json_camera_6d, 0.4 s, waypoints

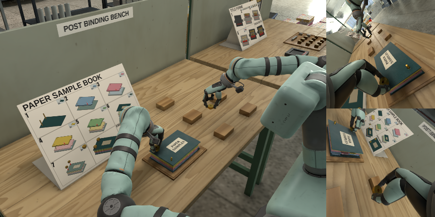R 199 -11 1136, -1 84 55, -98 -11 16, 10, tips 13 24 105, 13 55 105, 6 38 52. L -24 138 968, -1 84 54, -53 46 -71, 10, tips 13 -23 105, 13 -54 105, 5 -38 52. Base. Camera 711, 1 -84 -55
{"right": {"position": [0.199, -0.011, 1.136], "rotation": [-0.197, 0.537, -0.820, -0.980, -0.114, 0.161], "gripper": 0.010, "thumb": [0.013, 0.024, 0.105], "index": [0.013, 0.055, 0.105], "middle": [0.006, 0.038, 0.052]}, "left": {"position": [-0.024, 0.138, 0.968], "rotation": [0.847, 0.297, -0.440, -0.531, 0.457, -0.714], "gripper": 0.010, "thumb": [0.013, -0.023, 0.105], "index": [0.013, -0.054, 0.105], "middle": [0.005, -0.038, 0.052]}, "base": [0.000, 0.000, 0.000]}

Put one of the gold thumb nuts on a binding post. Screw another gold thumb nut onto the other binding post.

{"right": {"position": [0.199, -0.011, 1.136], "rotation": [-0.197, 0.538, -0.820, -0.980, -0.113, 0.161], "gripper": 0.000, "thumb": [0.014, 0.034, 0.102], "index": [0.014, 0.045, 0.102], "middle": [0.006, 0.038, 0.052]}, "left": {"position": [-0.023, 0.138, 0.968], "rotation": [0.691, 0.401, -0.601, -0.723, 0.375, -0.581], "gripper": 0.000, "thumb": [0.014, -0.034, 0.101], "index": [0.014, -0.043, 0.102], "middle": [0.005, -0.038, 0.052]}, "base": [-0.001, 0.000, 0.000]}
